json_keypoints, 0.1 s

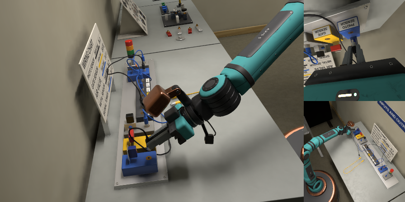R 831 37 100, 82 -25 -51, 31 95 3, 12. Camera 1005 703 627, -24 -83 -50, -93 35 -14
{"arm": {"points": [732.5, 68.0, 161.3, 825.8, 22.0, 99.2, 836.0, 52.8, 100.2]}}

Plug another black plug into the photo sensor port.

{"arm": {"points": [739.9, 64.9, 152.2, 835.3, 24.8, 90.6, 841.5, 43.7, 91.2]}}
